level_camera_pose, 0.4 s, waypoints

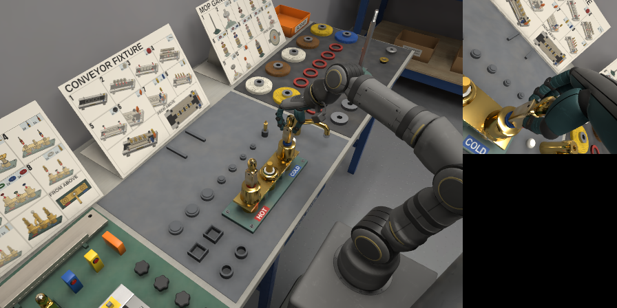R 148 618 692, 1 100 0, -80 1 60, 19, tips 13 23 104, 21 54 105, 6 55 105. Base. Camera 779, 0 72 69, 100 1 0
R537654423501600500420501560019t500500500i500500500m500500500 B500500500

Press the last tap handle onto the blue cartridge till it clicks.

R537659423501600500420501561004t504532486i496482493m499484492
